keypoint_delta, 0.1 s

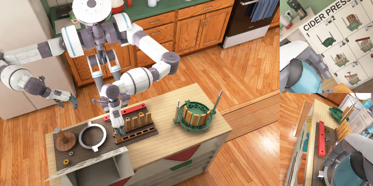R -520 1048 763, 0 100 0, 100 0 0, 60, tips 21 18 153, 30 98 155, 6 98 154. L -186 1071 589, 0 100 0, -37 0 93, 26, tips 21 -34 153, 30 -81 154, 6 -81 155. Base. Camera 1252, -4 78 63, 100 6 0

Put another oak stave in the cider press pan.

R500499500501501501501501501t500500500i500500500m500500500 L480501500501500497497501505t500500500i500501500m500501500 B500500500
